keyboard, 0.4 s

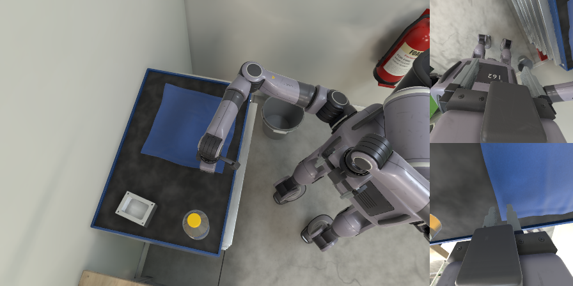R -16 1030 322, -2 100 2, 24 -1 97, 25. L 320 777 207, 0 100 0, -54 0 84, 94. Camera 1070, 0 93 37, 100 0 0

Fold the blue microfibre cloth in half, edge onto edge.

R> a11 f26 w3
